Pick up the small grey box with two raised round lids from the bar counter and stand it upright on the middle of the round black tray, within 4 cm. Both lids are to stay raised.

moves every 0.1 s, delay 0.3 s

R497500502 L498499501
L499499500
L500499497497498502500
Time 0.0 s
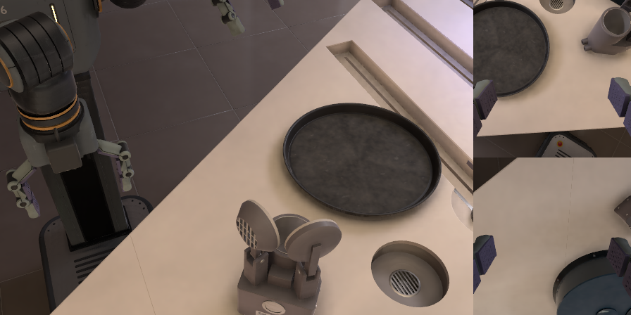C546 R447630358500600500593500537106e391600412 L508616444547579460441494419106e507610533

R497499502 L503499491493494506500
L506500484488490511500e512519482
L510502476483485516500e514525477
L513505469480480522500e517535469
L515508463477475527500e515540463
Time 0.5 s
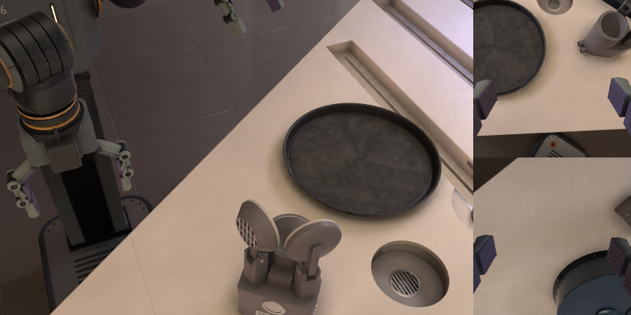C546 R446630358500600500593500537106e391600412 L509616443545579458445488418106e508611532

L517514458477471532500e513547458
L517520454477468536500e509551454
L516528451479465540500
L513536449482463543500
L508544448485462545500
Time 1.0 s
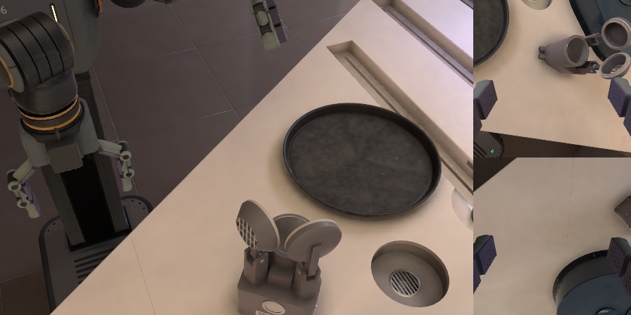C546 R447630358500600500593500537106e391600412 L516620427530579447487448415106e514625519

L502550449489462545500
L496554452494464543500
L490554456497466540500
L486552461500470536500
L483546468502474530500
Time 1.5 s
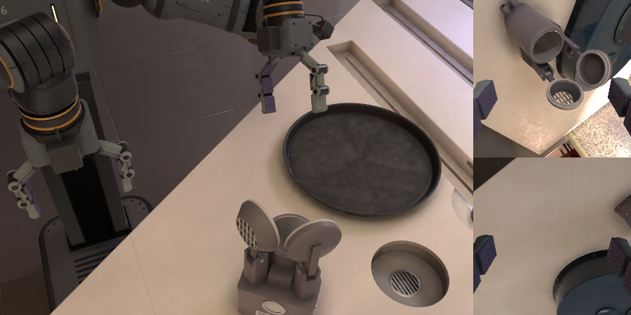C546 R447630358500600500593500537106e391600412 L520640403507580440572454448106e511653494

L483539475503479524500
L485529482503485518500
L489518489502490511500
hold
L497502499500498502500
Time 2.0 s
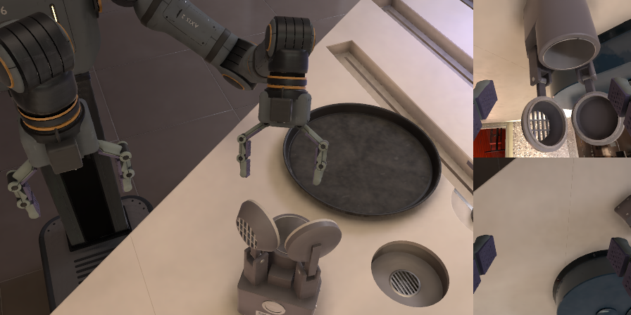C546 R447630358500600500593500537106e391600412 L515659389494581442597493479106e502665482

hold
L499499501
hold
hold
hold
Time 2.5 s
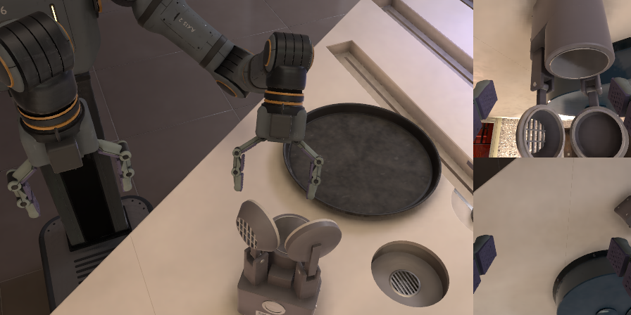C546 R447630358500600500593500537106e391600412 L513662387491581443599501485106e499668479

L498498501
L497497502
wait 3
L498499501500500500460
L498499501500500500460
L498499501500500500460
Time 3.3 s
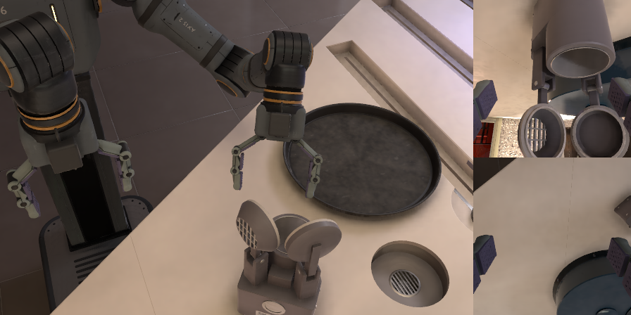C546 R447630358500600500593500537106e391600412 L513662387491581442599500485106e499668479

L499499501500500499460
L499498501500500499460
L499498501500500500460
L498498501500500500472
hold
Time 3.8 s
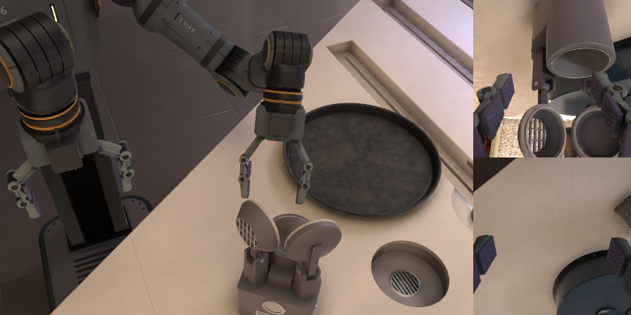C546 R447630358500600500593500537106e391600412 L513662387491581443599500485063e499668479

hold
L498502498499500500500
L498507495498500500500
L497515489496500500500
L496522485495500501500
L495525482494500501500
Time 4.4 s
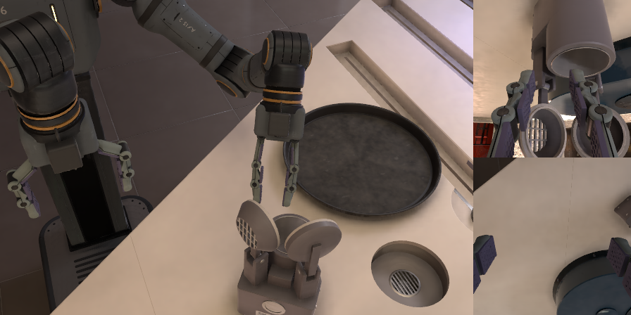C546 R447630358500600500593500537106e391600412 L513662387491581442599500485035e499668479

L494525482495500501500
L495521484496499500500
L495518487
L497513490498500500500
L497509493
